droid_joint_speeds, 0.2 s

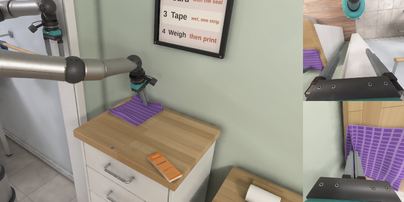R joints 74 44 -78 41 -99 61 91, 587 -412 1046, 36 -3 -93, -93 7 -36, 2. L joints 101 12 -86 87 100 -96 76, 399 -39 1220, 0 0 -100, 0 100 0, 80. Torso joints 415. Camera -252 -1021 1617, 72 50 -48, 58 -82 3

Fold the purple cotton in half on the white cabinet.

[0.00, 0.00, 0.00, 0.00, 0.00, 0.00, 0.00, 1.00, 0.00, 0.00, 0.00, 0.00, 0.00, 0.00, 0.00, 0.00, 0.000]
